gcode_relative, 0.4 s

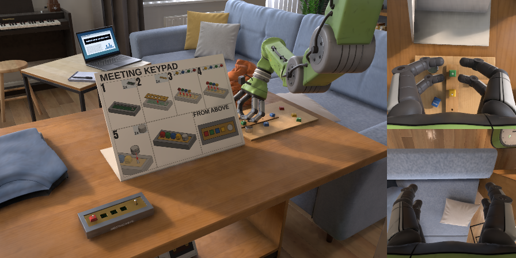R 388 -735 207, 0 0 -100, 0 100 0, 126, tips 18 -74 147, 18 74 147, -18 74 147, -18 -74 147. L 498 101 39, 0 47 -88, 100 -2 -1, 26, tips 18 21 131, 18 -21 131, -18 -21 131, -18 21 131. Base. Camera -362 841 574, 75 -48 -46, -53 -85 1

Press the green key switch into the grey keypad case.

T1 G91 G1 X-0.3 Y-0.3 Z0.0
T2 G91 G1 X-0.1 Y0.9 Z-1.1 A0.0 B0.0 C0.0 S25.8
